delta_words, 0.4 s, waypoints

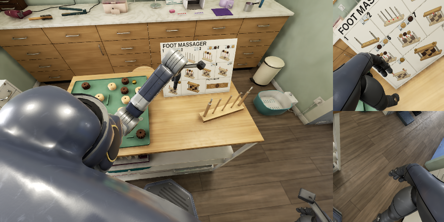R 409 558 -50, -19 98 -8, 91 21 35, 96, tips 15 -12 123, 21 106 124, 4 106 125, -13 107 122, -28 104 102. L 42 480 501, 1 100 0, 2 0 -100, 47, tips 14 -16 124, 23 -78 126, 6 -78 125, -10 -40 66, -21 -39 59. Base. Head 33 56. Camera 1497, 0 83 56, 100 0 0

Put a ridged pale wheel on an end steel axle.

R right 1 ccw 1 L left 89 down 25 away 23 cw 2 open 8t501505500i500496500m500497500r500500500l500500500 B500500500 E496500
